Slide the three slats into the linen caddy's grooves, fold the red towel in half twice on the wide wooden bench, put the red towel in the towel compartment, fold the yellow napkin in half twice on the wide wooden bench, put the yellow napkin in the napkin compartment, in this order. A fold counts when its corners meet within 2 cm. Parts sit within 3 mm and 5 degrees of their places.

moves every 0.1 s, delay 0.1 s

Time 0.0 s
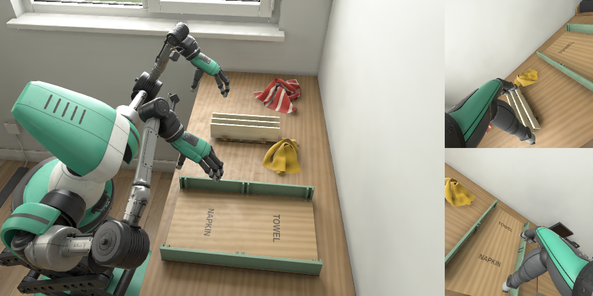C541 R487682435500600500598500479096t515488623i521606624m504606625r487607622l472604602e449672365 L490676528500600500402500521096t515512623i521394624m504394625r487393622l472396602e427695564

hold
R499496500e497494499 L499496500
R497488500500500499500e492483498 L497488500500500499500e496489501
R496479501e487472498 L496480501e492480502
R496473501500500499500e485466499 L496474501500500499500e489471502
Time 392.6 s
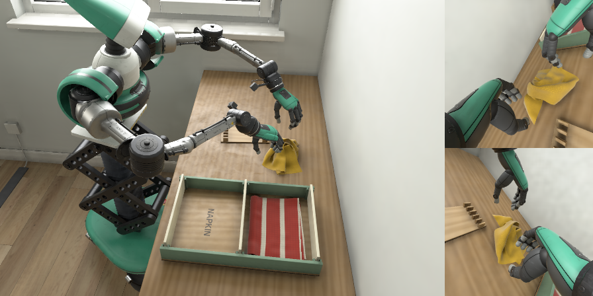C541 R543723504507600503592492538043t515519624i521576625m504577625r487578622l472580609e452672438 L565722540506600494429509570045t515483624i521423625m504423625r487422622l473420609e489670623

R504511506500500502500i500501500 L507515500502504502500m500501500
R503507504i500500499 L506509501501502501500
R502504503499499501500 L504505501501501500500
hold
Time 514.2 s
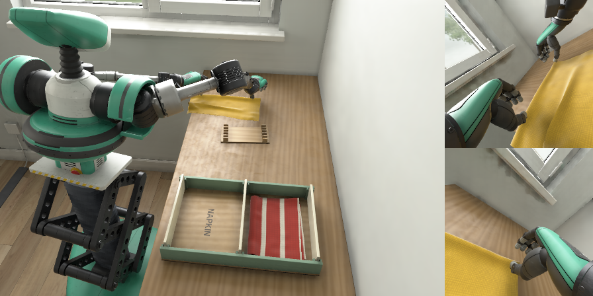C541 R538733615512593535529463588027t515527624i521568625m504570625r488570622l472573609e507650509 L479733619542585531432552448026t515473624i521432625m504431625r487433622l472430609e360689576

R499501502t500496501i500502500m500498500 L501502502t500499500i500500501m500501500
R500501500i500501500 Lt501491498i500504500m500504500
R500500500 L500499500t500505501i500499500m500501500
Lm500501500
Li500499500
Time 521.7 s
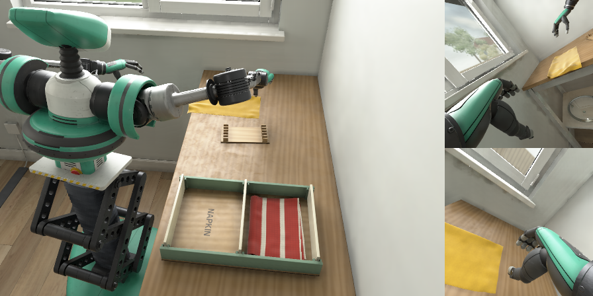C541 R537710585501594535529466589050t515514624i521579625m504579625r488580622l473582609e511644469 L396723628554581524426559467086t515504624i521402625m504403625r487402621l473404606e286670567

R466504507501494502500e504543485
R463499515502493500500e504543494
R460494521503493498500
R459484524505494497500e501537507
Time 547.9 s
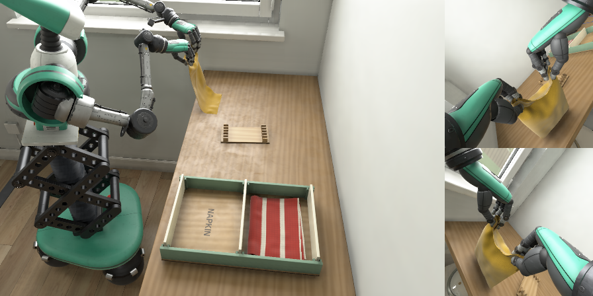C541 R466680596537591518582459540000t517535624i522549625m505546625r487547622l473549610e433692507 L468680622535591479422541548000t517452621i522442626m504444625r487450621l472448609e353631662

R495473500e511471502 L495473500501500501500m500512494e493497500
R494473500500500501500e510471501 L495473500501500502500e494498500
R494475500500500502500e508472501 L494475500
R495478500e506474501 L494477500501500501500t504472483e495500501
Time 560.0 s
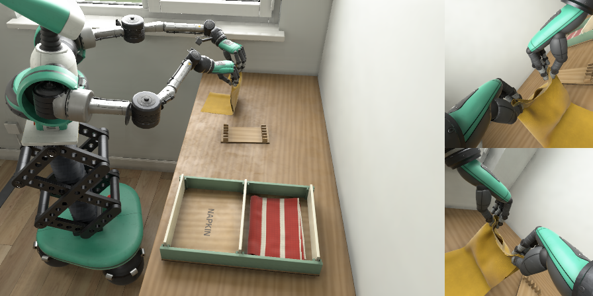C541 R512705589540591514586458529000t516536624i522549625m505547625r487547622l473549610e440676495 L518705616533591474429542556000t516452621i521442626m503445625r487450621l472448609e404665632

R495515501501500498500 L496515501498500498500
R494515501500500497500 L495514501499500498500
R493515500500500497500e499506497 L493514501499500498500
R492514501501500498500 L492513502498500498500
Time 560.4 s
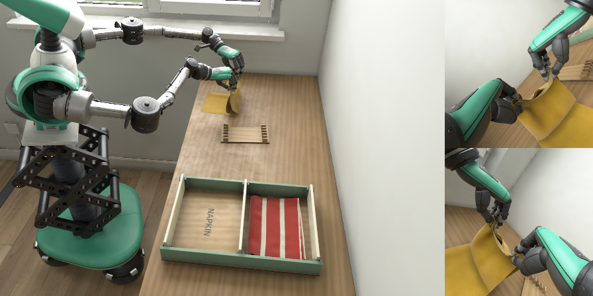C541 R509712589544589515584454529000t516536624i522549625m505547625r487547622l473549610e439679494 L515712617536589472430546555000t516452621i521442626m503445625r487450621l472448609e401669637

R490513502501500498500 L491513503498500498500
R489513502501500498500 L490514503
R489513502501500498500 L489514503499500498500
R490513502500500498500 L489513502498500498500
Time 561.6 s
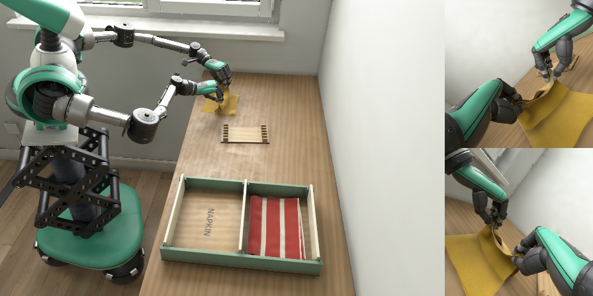C541 R495728593551584518579446527000t516536624i522549625m505547625r487547622l473549610e436690493 L501728620543584466434555552000t516452621i521442626m503445625r487450621l472448609e386681651

R489509501501500498500 L490509502499500499500
R491507501 L492505502499500499500
R494504501500500499500 L494504501
R496502501 L496503500
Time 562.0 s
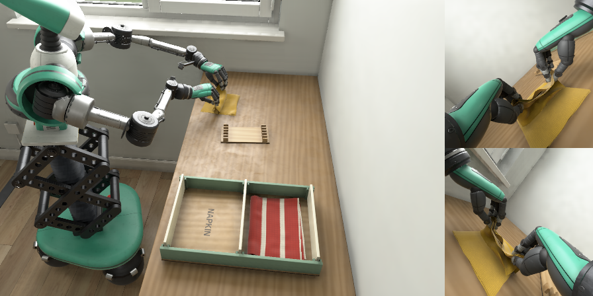C541 R492730593553583519578444527000t516536624i522549625m505547625r487547622l473549610e435693493 L498731621544583466435556551000t516452621i521442626m503445625r487450621l472448609e383683653

hold
hold
hold
R501499500 L501498500
R502497500 L501497500
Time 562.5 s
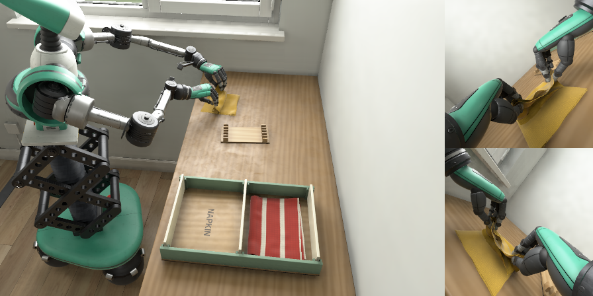C541 R492731593553583518578444527000t516536624i522549625m505547625r487547622l473549610e434693493 L498731621544583466435556551000t516452621i521442626m503445625r487450621l472448609e383683653

R503493499 L502494499500499499500
R505490499500499500500 L504491498
R507488498 L506488498500498500500
R508486498500499500500 L507486497500497500500l500501500
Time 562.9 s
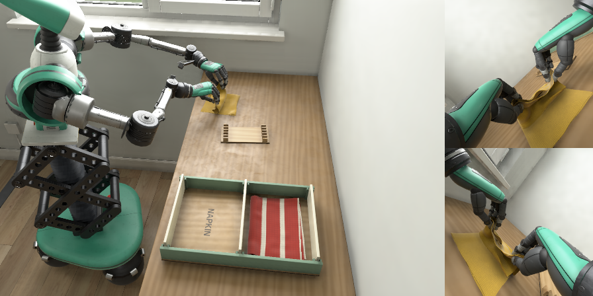C541 R494727593553583519578444528000t516536624i522549625m505547625r487547622l473549610e435691493 L500727620545583466434556550000t516452621i521442626m503445625r487450621l472448609e383681653

R507485498e504490497 L507485497500497500500
R507485498500499500500 L508484498500497500500
R508484498 L508485498500497500500
R508485498500499500500 L508485497500497500500
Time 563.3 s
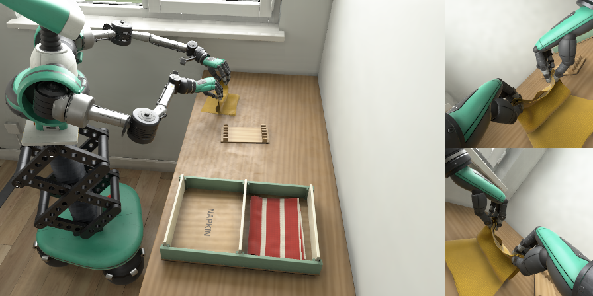C541 R498720592553583519578444529000t516536624i522549625m505547625r487547622l473549610e437687492 L504720619547583469431556546000t516452621i521442626m503445625r487450621l472449609e385677653

R509485498 L508486497500497500500
R510486498501499499500 L509486498500497499500
R510487497 L510486498500498499500
R510487497500499499500 L511487497499498499500
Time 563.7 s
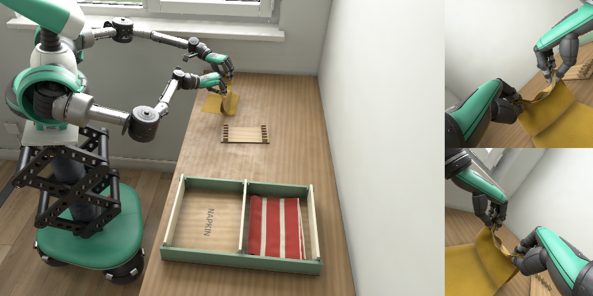C541 R502715591553582521577443529000t516536624i522549625m505547625r487547622l473549610e437685490 L508715618548582470430557544000t516452621i521442626m503445625r487450621l472449609e387674652

R510487498500498499500e503490497 L511487497499497499500
R511488497 L510487497499497499500
R511488497501499499500 L511487497500497499500
R512487497 L511488497500497499500
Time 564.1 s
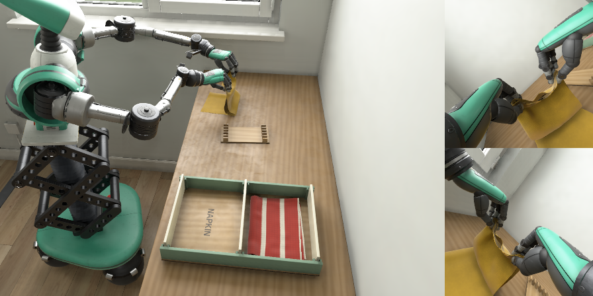C541 R507710591554581522575442531000t516536624i522549625m505547625r487547622l473549610e439681490 L513710617550581471429558540000t516452621i521442626m503445625r487450621l472449609e390671649

R512487497501499498500 L511487497500497498500
R512487496 L511488497499498498500
R513489496 L512490497499498499500
R514492496500499499500 L513491495500498499500
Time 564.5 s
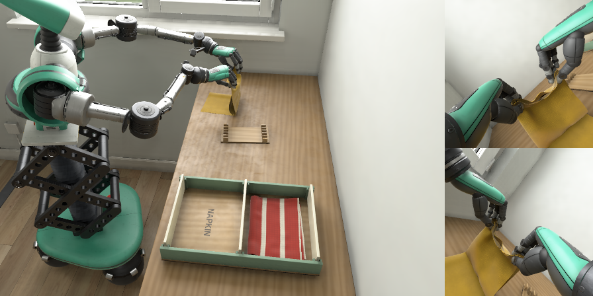C541 R512704589555580523574441531000t516536624i522549625m505547625r487547622l473549610e439679489 L518705616553580472429560537000t516452621i521442626m503445625r487450621l472449609e394670646

R514497496 L515496495500498499500
R514502496 L515502496
R511507497 L512507497
R507511498 L507510499
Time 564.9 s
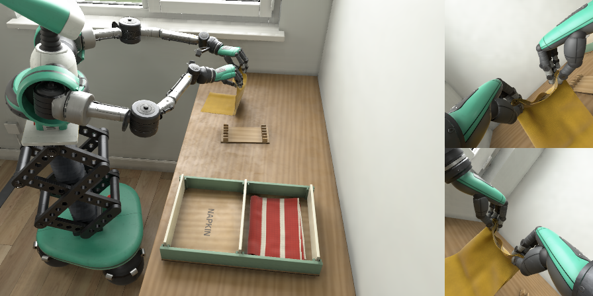C541 R519706588555580523574440531000t516536624i522549625m505547625r487547622l473549610e439679490 L524706614554580473429560536000t516452621i521442626m503445625r487450621l472449609e399671639

R498512500e499503500 L498512501
R491511502 L491512502
R487509503 L487510503500501500500
R486510504500501500500 L486508503500502501500
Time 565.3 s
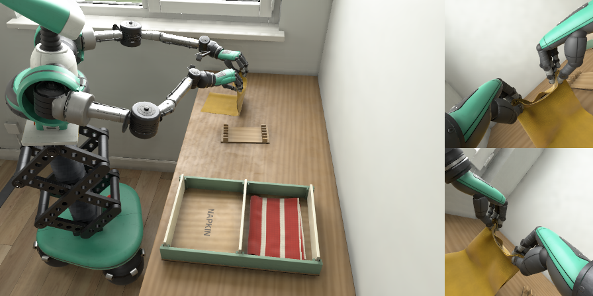C541 R515710588555580524573440531000t516536624i522549625m505547625r487547622l473549610e438681490 L521711615554580472429560537000t516452621i521442626m503445625r487450621l472449609e397674641

R487509503500501501500 L487507504501502501500
R487508503 L486508503501502501500
R486507503499501501500 L486509503500503501500
R485508503 L486510504500503501500
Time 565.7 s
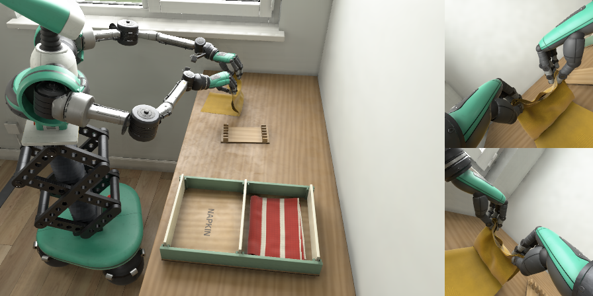C541 R509714590555581522575441531000t516536624i522549625m505547625r487547622l473549610e438684490 L515715616551581471430559540000t516452621i521442626m503445625r487450621l472449609e393675646

R486509504500501501500 L486510504500503500500
R487509503500501501500 L486510504500503500500
R486510504500501501500e499503502 L487510503500503501500
R486511503 L487509503500503501500
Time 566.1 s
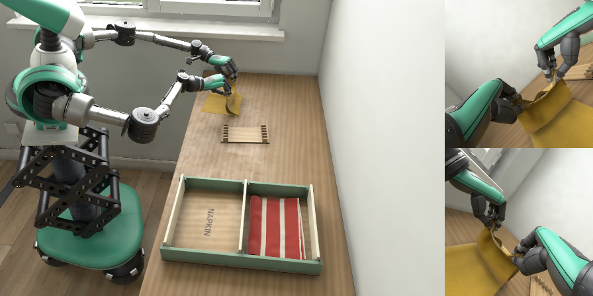C541 R504718591554581522576442529000t516536624i522549625m505547625r487547622l473549610e437686490 L510719618550581470431558542000t516452621i521442626m503445625r487450621l472449609e388677650

R487510503 L487511503
R487511502499501500500 L487511503500502500500
R487511502 L488511503
R487512502 L488512502500501500500
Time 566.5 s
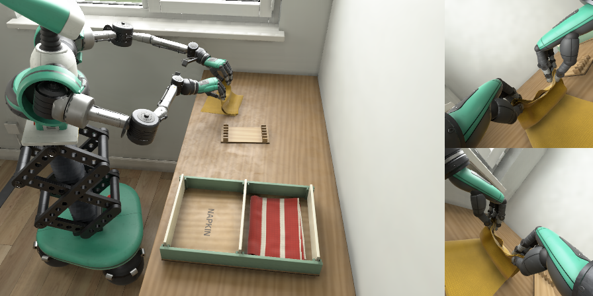C541 R497724592554582520576442529000t516536624i522549625m505547625r487547622l473549610e436689491 L503724619549581468432558544000t516452621i521442626m503445625r487450621l472449609e384680653

R488512502 L488511503500501500500
R488512502 L488511503
R488512503 L488511503
R488511503 L489511503
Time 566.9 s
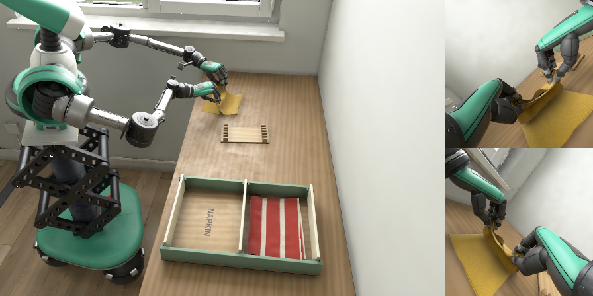C541 R492729593554582520576442529000t516536624i522549625m505547625r487547622l473549610e434693491 L498729620549581468432558545000t516452621i521442626m503445625r487450621l472449609e380683655

R489509502e499503502 L491509503
R492506502 L492507501
R495504501 L495505500
R496503501 L497502500
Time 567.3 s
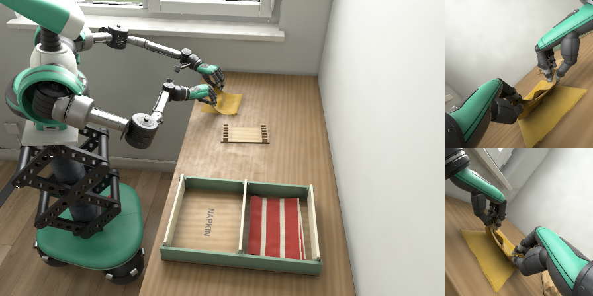C541 R489732594554582520576442529000t516536624i522549625m505547625r487547622l473549610e434694492 L495732621549581468432558545000t516452621i521442626m503445625r487450621l472449609e377685656

hold
R500500500 L499500500
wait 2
R499500500 L499500500
R498501500 L498501501
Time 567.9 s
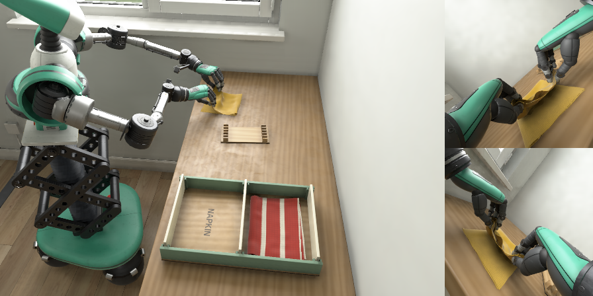C541 R489732594554582520576442529000t516536624i522549625m505547625r487547622l473549610e434694492 L495732621549581468432558545000t516452621i521442626m503445625r487450621l472449609e377685656

R496503501 L497503501
R495504501 L495504501
R494504501 L494504501
R494504501 L495504501
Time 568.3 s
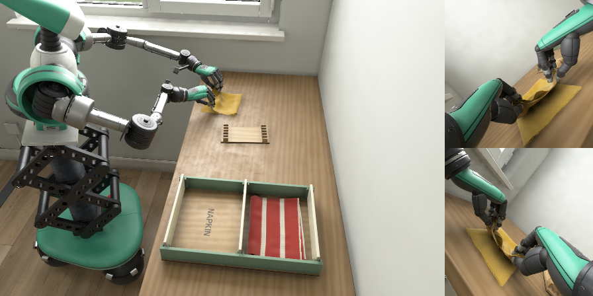C541 R487734594554582520576442529000t516536624i522549625m505547625r487547622l473549610e433695492 L493734622549581468432558545000t516452621i521442626m503445625r487450621l472449609e375686657

R495505502 L495504501
R495505502 L494504501
R495504502 L494504501
R494503501 L494504501
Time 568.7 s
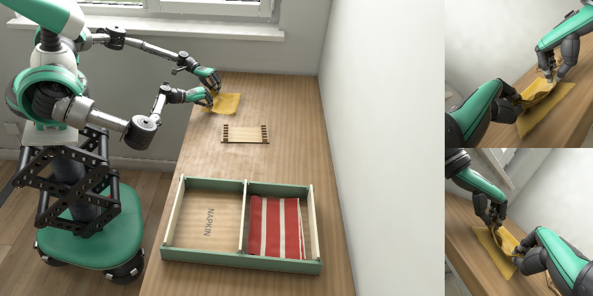C541 R485736595554582520576442529000t516536624i522549625m505547625r487547622l473549610e432697493 L491736622549581468432558545000t516452621i521442626m503445625r487450621l472449609e373687658

R494503501 L494504501
R494503501 L494504501
R495503502 L496502501
R496502501 L498501501
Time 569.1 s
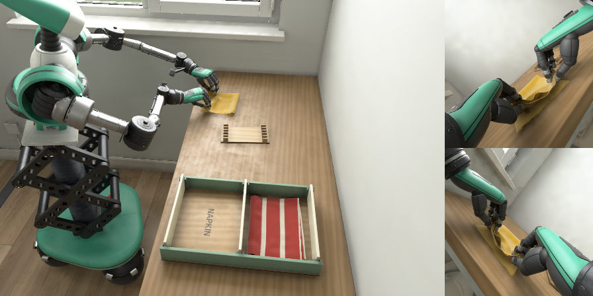C541 R483737595554582520576442529000t516536624i522549625m505547625r487547622l473549610e432698494 L489737622549581468432558545000t516452621i521442626m503445625r487450621l472449609e371687659

hold
L499500500
hold
hold
R501499500 L502500500
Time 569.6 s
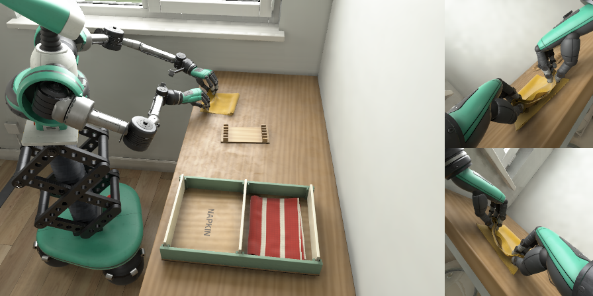C541 R482737596554582520576442529000t516536624i522549625m505547625r487547622l473549610e432698494 L488738622549581468432558545000t516452621i521442626m503445625r487450621l472449609e371687659

R503500500 L503500500
R503500500 L504499501
R502500499 L503499502
R503500499 L503499501
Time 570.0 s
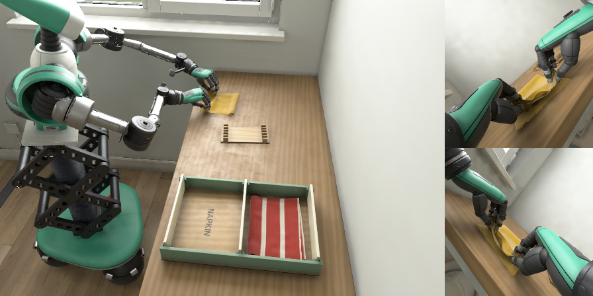C541 R483737596554582520576442529000t516536624i522549625m505547625r487547622l473549610e432698494 L490738623549581468432558545000t516452621i521442626m503445625r487450621l472449609e372688658

R503500499 L503499501
R502500499
Rt504537480e502497500 L501499500
R502499500t503529487i497483492m500494496r500503500l499503500 L502498500t503480489i499519492m502508496r500498500l500497500
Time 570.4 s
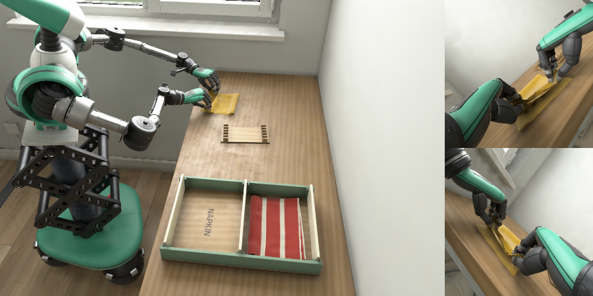C541 R484738595554582520576442529000t516536623i522549625m505547625r487547622l473549610e432697494 L491738623549581468432558545000t516452621i521442626m503445625r487450621l472449609e373688657

R503498501t500516496i499496498m499502499r500505500l499505500 L502497499t501497499i500509497m501502499r500494500l500494500
R503497501t499499501i499509500m499512501r500510500l500512500 L502497498t499514503i500497499m501493500r500489500l500486500
R503496502t499502501i499507501m499507500r500506500l500506500 L502498497t499512503i500500499m500498500r500493500l500494500
R503496502t499495500i499511499m500511499r500509500l500507500 L503498497t499518503i500494499m500492500r500491500l500493500
